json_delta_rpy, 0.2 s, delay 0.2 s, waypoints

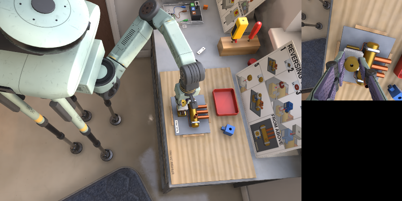R 579 -12 105, 0 0 -100, 89 46 0, 28. Base. Camera 510 -438 1053, -7 39 -92, 98 17 0

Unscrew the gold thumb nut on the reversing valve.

{"arm": {"position": {"x": 0.6, "y": -0.3, "z": 1.4}, "rotation": {"roll": 0.0, "pitch": -0.4, "yaw": 11.0}, "grip": 0.00}, "base": {"forward": -0.6, "left": -0.1, "turn_left": 0.0}}
